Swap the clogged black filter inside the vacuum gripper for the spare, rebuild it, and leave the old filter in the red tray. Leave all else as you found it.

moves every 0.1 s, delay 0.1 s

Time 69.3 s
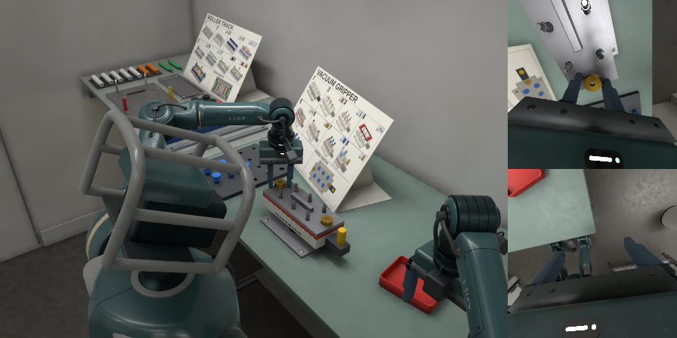C533 R574659378500600499557499418110e565637312 L515684512500600500400500509038e440632508

L500500500500555500500
L500500500500555500500
L500500500500555500500e500503501
L500500500500554500500
L500500500500554500500
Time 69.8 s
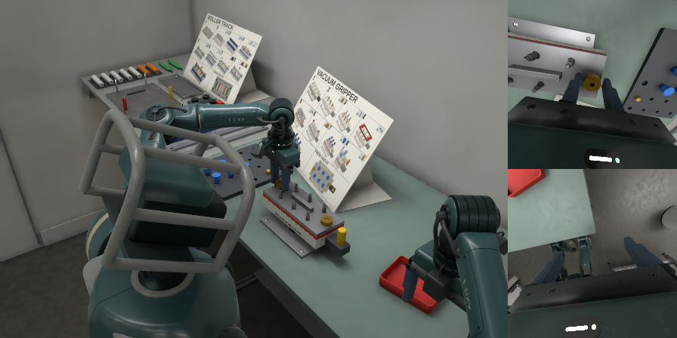C533 R574659378500600499557499418110e565637312 L515684512500600500457500590038e440635509

L500500500501555500500
L500500500501555500500
L500500500500554500500e500503501
L500500500500555501500
L500500500500555500500
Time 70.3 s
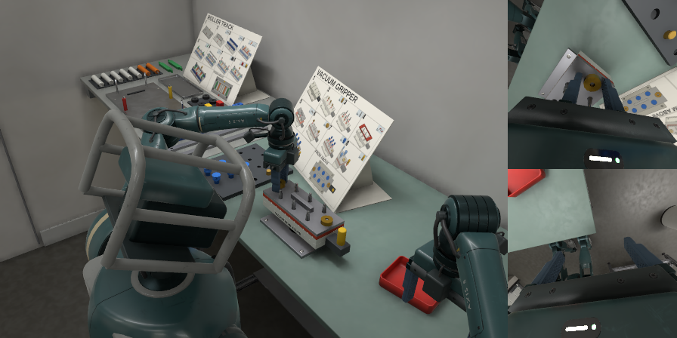C533 R574659378500600499557499418110e565637312 L515684512500600500556500583038e441638510

L500501500500555500500
L500500500500555500500e500503501
L500500500500554500500
L500499500500555500500
L500500500500554501500e501502500
